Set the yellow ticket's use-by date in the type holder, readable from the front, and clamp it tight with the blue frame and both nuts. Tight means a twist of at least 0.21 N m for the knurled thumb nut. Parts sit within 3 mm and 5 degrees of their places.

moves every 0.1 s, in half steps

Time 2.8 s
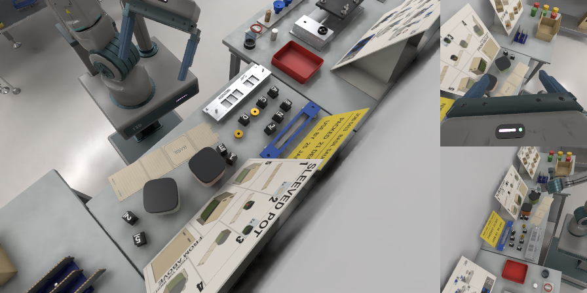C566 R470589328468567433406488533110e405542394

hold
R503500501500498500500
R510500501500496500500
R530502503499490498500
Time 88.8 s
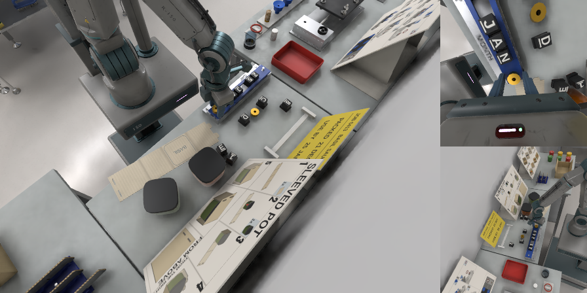C566 R501659351500600500555500417037e438542373

R501500502500404500500
R500500500500392500500
R498500501500388500500
R500500500500388500500
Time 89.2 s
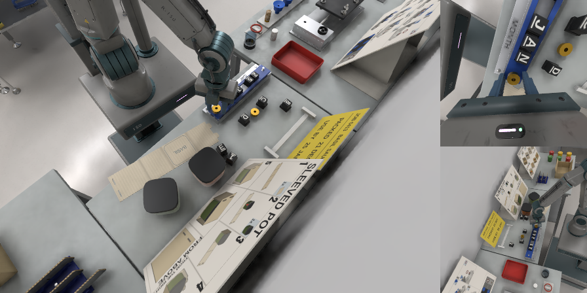C566 R501659351500600500598500481037e438542372

R500500500500388500500
R500500500500388500500
R500500500500388500500
R500500500500388500500
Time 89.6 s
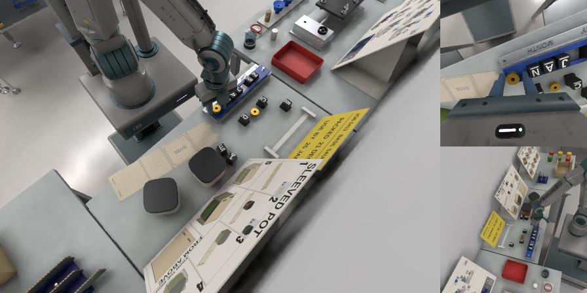C566 R501659351501600500580499560037e437542372

R500500500500388500500
R499500498500388500500e494500490
R500500500500388500500
R499500498500388500500
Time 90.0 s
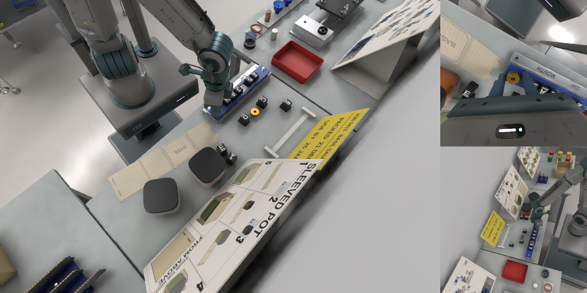C566 R501659351501600500510499599037e437542370

R500500500499388498500
R500500500499388498500
R500500500498388501500
R500500500498388501500e494502482
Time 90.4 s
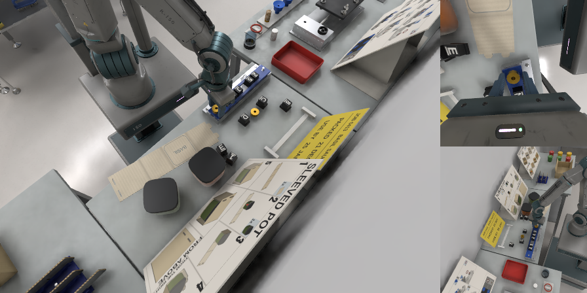C566 R501659351501600500433501574037e436542368

R500500500500388500500
R497500499500390500500
R500498500500390500500
R500500500500388500500e490504471
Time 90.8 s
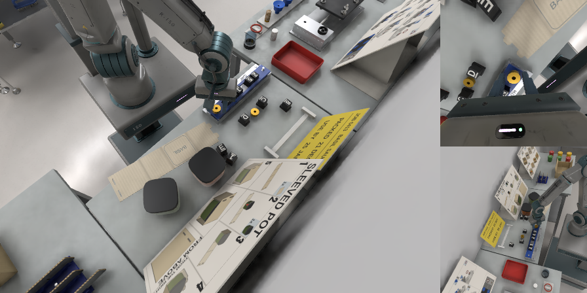C566 R501659351501600501400501501037e435543364

R500500500500388500500
R500500500499388498500e485510455
R500500500499388498500
R499500498500388500500
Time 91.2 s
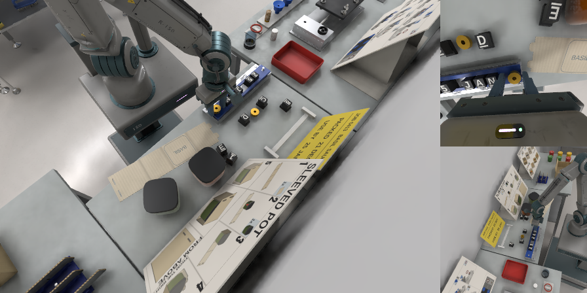C566 R501659351501600501432501427037e432545355

R500500500500388500500
R500500500500396500500e482536415
R500500500500422500500e482544408
R500500500500452500478e487544419
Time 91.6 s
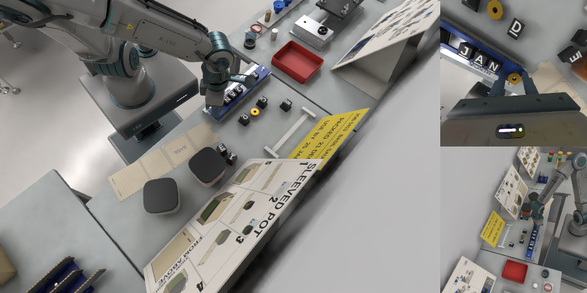C566 R501659351500600501492501400032e428552337

R500500500500478500500
hold
hold
R499500503500512500500
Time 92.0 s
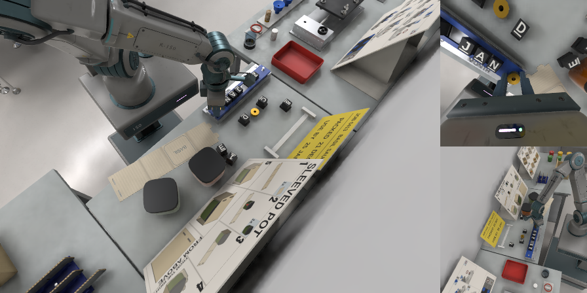C566 R501659351500600501497501400026e427556332

R499500503500552500500
R499500503500592500500
R499500503500610500500
R499500503500614500500
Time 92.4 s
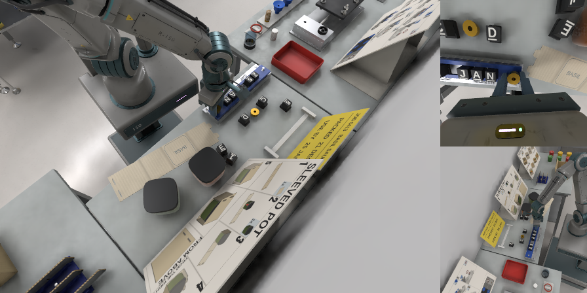C566 R501659351501600500437501422026e429550343

R499500503502616499500
R500500504503616501500
R500500504501614502500
R500500504500614500500
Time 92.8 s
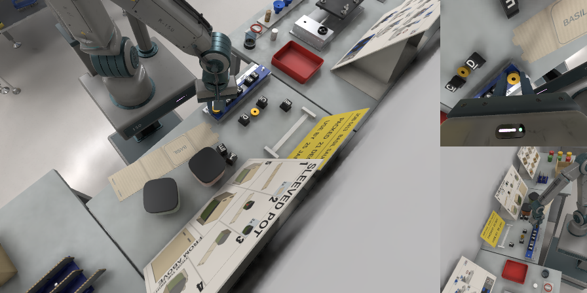C566 R501659351501600501400501495026e433544357

R502500503500616500500
R502500503502616499500
R502500503502614499500
R502500503502614499500
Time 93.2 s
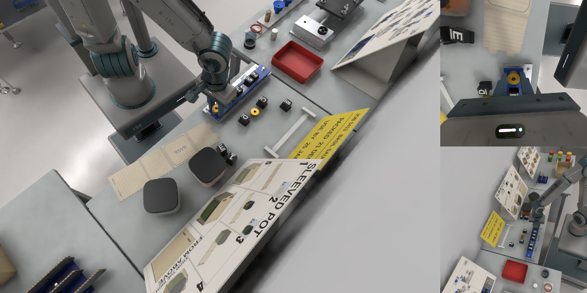C566 R501659351501600500430501571026e435543366

R502500503502614499500
R502500503502614499500
R502500503502616499500
R502500503502616499500
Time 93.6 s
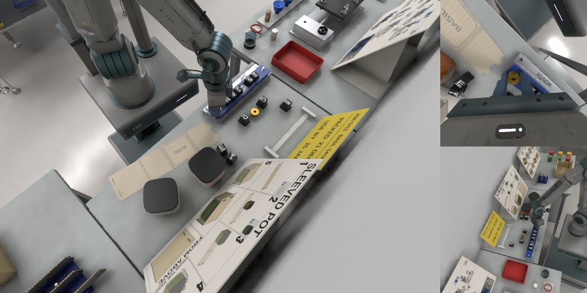C566 R501659351501600500506500600026e436542369

R502500503502614499500
R502500503502614499500
R502500503502616499500
R502500503502616499500
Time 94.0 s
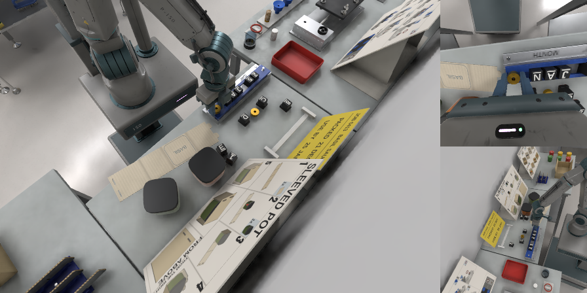C566 R501659351501600499578500562026e437542371

R502500503502614499500
R502500503502614499500
R502500503502616499500
R502500503502616499500
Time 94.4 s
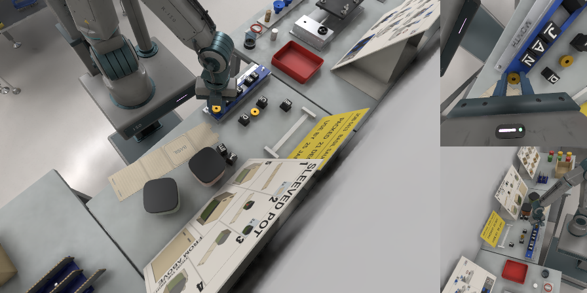C566 R501659351500600499599500483026e438542372

R502500503502614499500
R502500503501614497500
R502500503501616497500
R502500503502606499500
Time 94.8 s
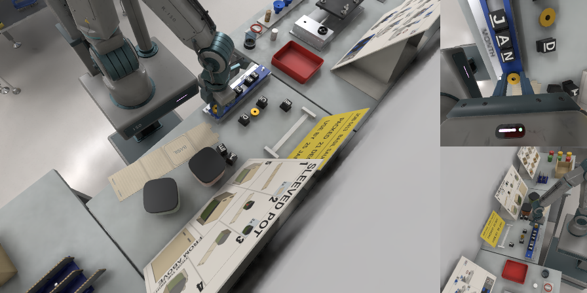C566 R501659351500600500562500422026e438542373

R502500503502564499500
hold
hold
R500500500500500500500
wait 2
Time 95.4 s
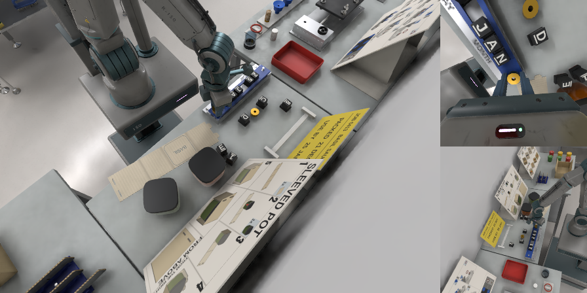C566 R501659351500600500538500408026e438542373

hold
hold
R501500502500500500515
R501500502500500500511
R500500500
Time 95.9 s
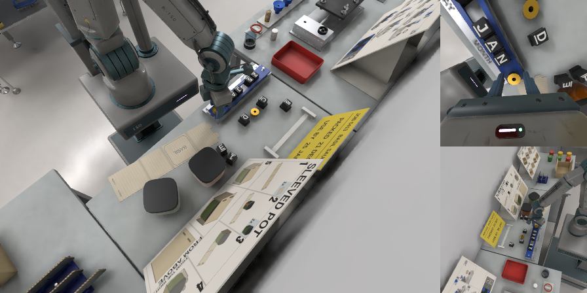C566 R501659351500600500538500408037e439542373

hold
hold
hold
R500494500
R501486502
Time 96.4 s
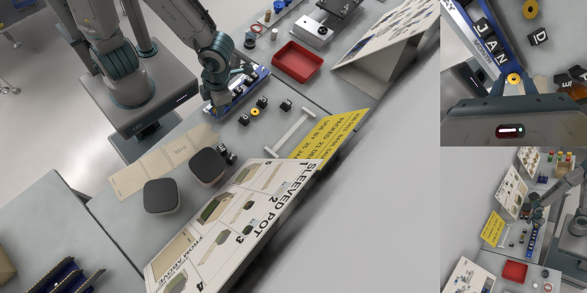C566 R501659351500600500538500408037e438542373

R501476502500496500500
R504472502500488500500
R510480501500468500500
R517492501500446500500
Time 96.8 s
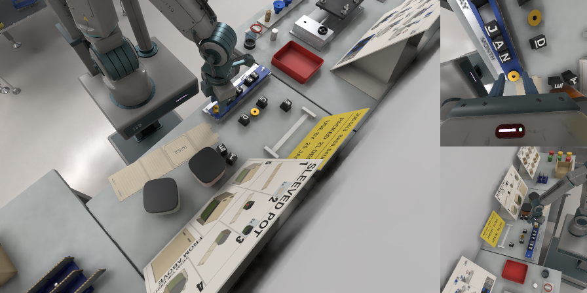C566 R502654351500600499553499415037e436541376

R526498501500424500500
R530500503500408500500
R532500502500402500500
R533500501500398500504
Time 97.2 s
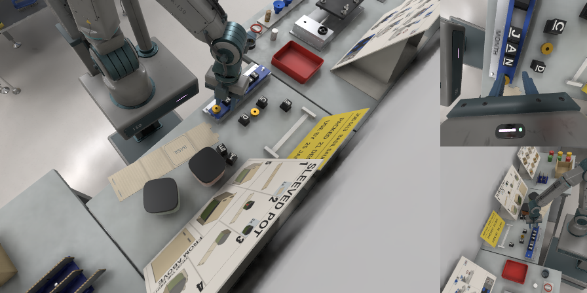C566 R509654351500600499594500467037e440542372

R533500501500398500500
R533500501500398500500
R533500501500398500500e517510466
R533500501500398500500e517512462
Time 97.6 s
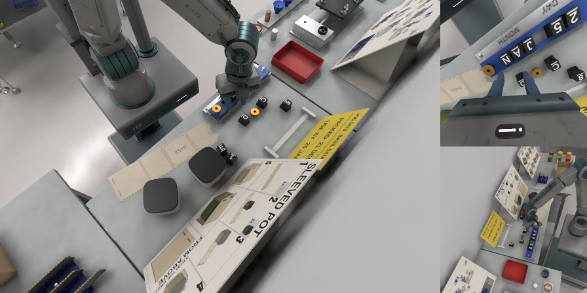C566 R516654352500600500591500542041e444544366

R533500501500398500500e518512464
R533498504500398500500e518512464
R533500504500398500500
R533500501500398500500
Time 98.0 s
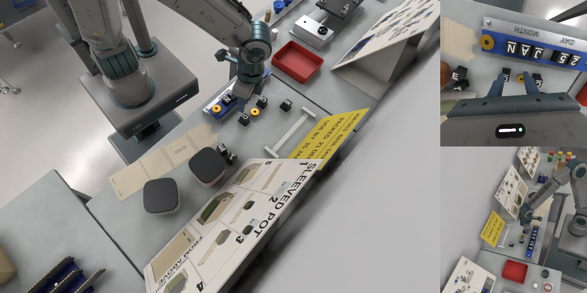C566 R522654352500600500546500589041e448547358

R533500501500398500500
R532500502500398500500
R530500503500406500500
R526500501500416500500e516524456
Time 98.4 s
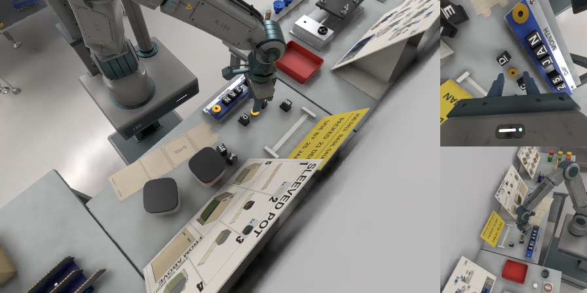C566 R530654353500600500466500594041e452551349

R520504502499438498500e512522462
R512512500499462498500e511516475
R505524501500482500500e514514485
R503532501
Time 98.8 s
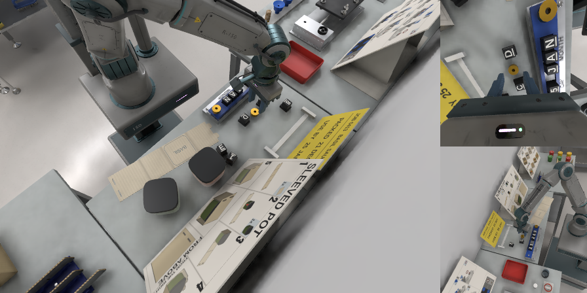C566 R532658353500600500444500583041e455555343

R500530500
R500518500
R500508500
hold
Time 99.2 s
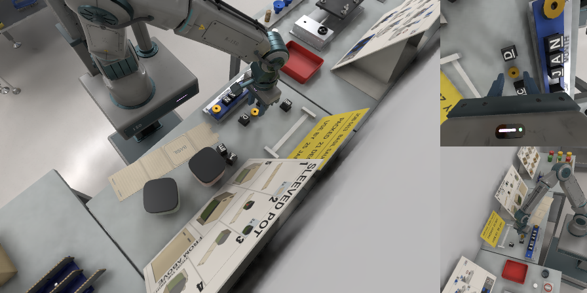C566 R532661353500600500444500583041e457557341

hold
hold
R500506500
R499512498
R499522498
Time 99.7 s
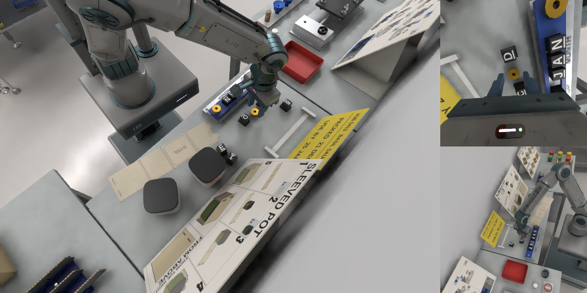C566 R532663353500600500444500583041e458557341

R498526501
R500524500
R500516500
R500508500
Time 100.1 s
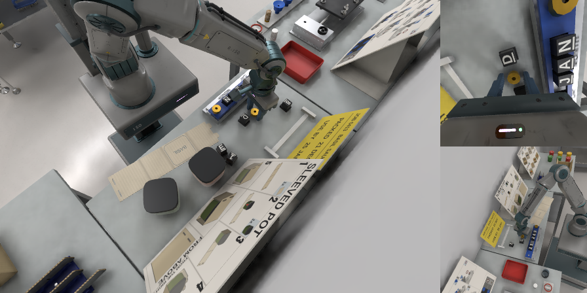C566 R532668353500600500444500583041e460559340

hold
hold
R500500500500500500460
hold
hold
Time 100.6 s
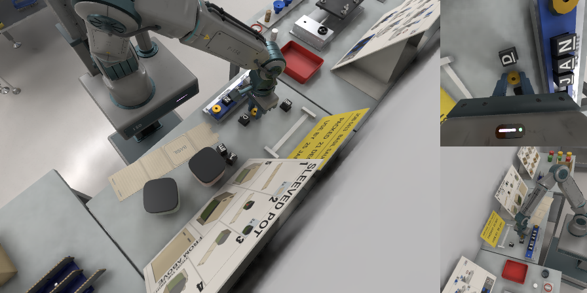C566 R532668353500600500444500583027e460559340

hold
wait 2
R498492501
R498482501
R500460500
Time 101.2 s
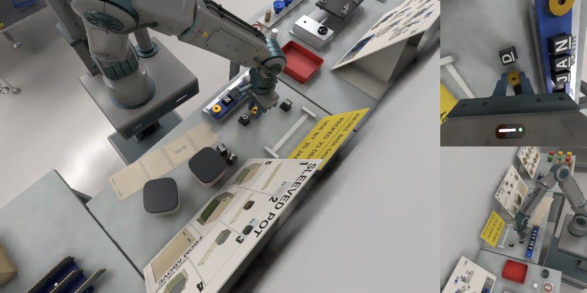C566 R532665353500600500444500583027e459558340

R500442500500498500500
R500438504500490500500
R501444509500478500500
R504466519500456500500
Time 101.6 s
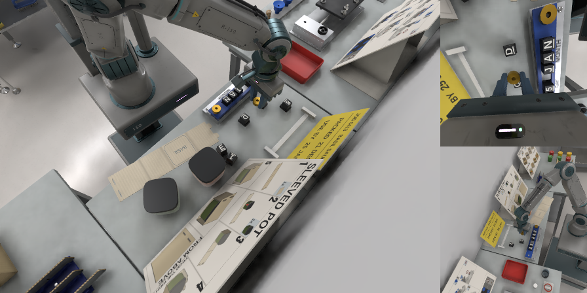C566 R532653354501600500434500575027e454555344

R507484528500434500500e504512479
R509496539500416500500
R509500543500404500500
R509500546500398500500
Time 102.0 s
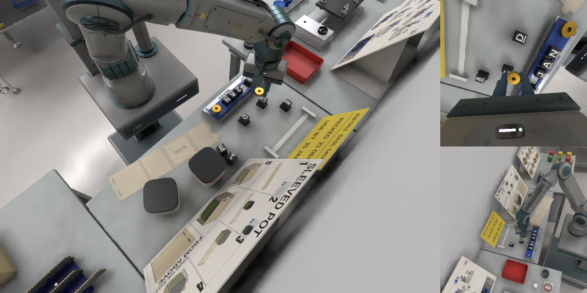C566 R534652363500600500402500520027e456558339

R510500545500398500500
R510500545500398500500e530536468
R510500548500398500500e533538469
R509500546500398500500e535540472
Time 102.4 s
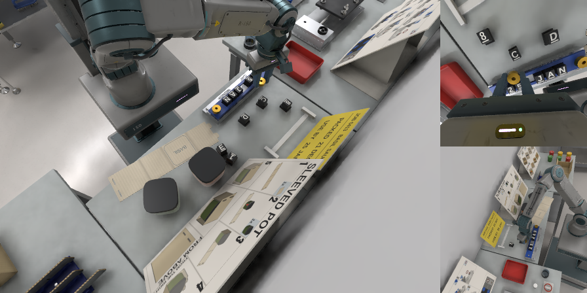C566 R536652373500600500415500447027e462565332

R509500546500400500500e538540477
R510500545500400500500e540540481
R510500545500398500500e542542484
R509500546500398500500e542542489
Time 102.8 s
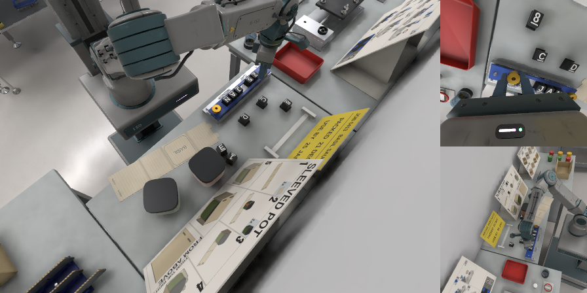C566 R539652383500600500475500403027e471574328

R509500546500398500500e543542493
R509498543500402500500e541540499
R509500539500410500500e538538501
R507500531502430499500
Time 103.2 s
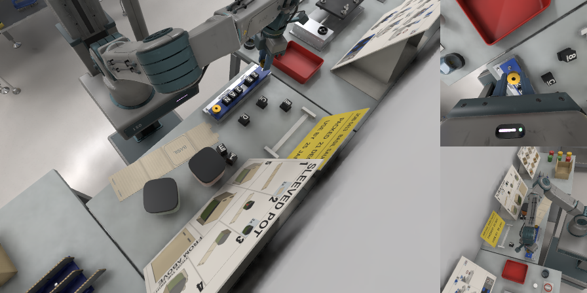C566 R541652392500600500542500409027e480583328

R504502523502452499500
R502512511500474500500
R500518504
R498518501500498500500
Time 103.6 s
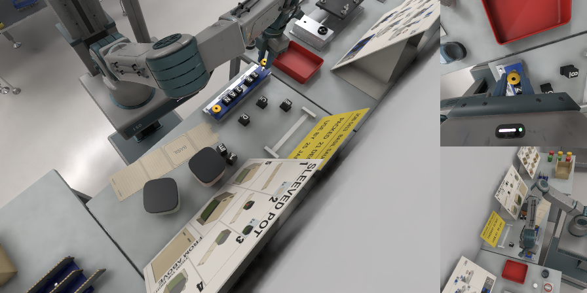C566 R541655394500600500557500418027e483586328

R498512501
R500506500
hold
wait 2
R502502499
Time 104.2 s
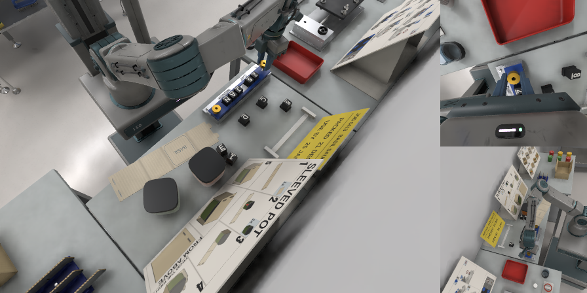C566 R541656394500600500557500418027e484586328

R502506499
R502508499
R500508500
R500508500
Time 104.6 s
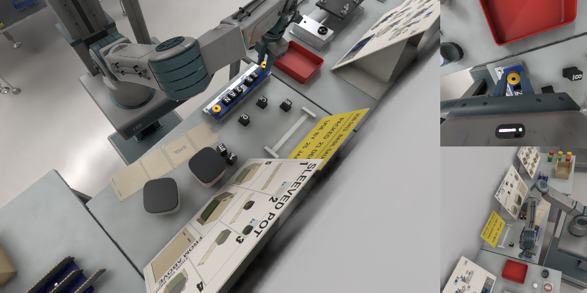C566 R541658394500600500557500418027e484587328

R500508500
R499506498
R499506498
hold
R500500500
hold
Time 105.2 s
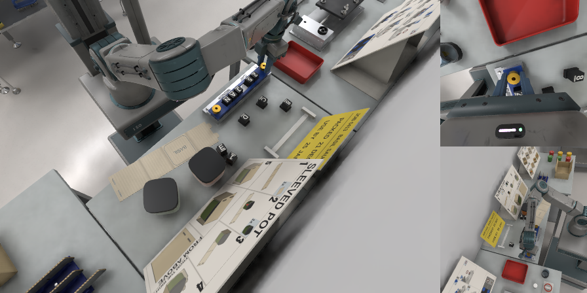C566 R541659394500600500557500418027e484587328

hold
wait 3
R499500498500548500500
R499500498500596500500
R500500500500616500500e484454528
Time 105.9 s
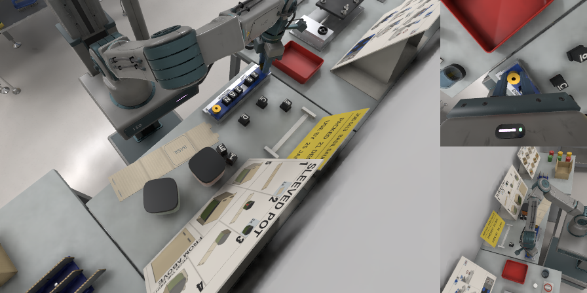C566 R541659394500600500516500401027e483583330

R500500500500618500500
R500500500500618500500
R500500500500618500500e484458535
R500500500500618500500
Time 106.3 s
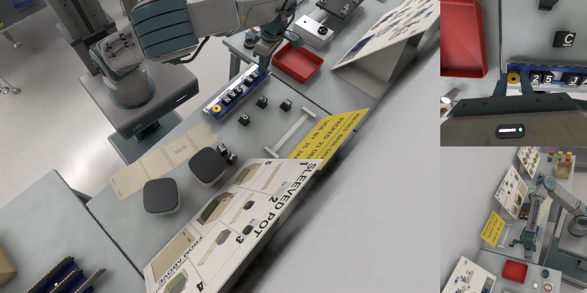C566 R541659394500600500434500425027e479573337

R500500500500618500500
R500500500500618500500
R500500500500616500500e488466542
R500500500498616501500
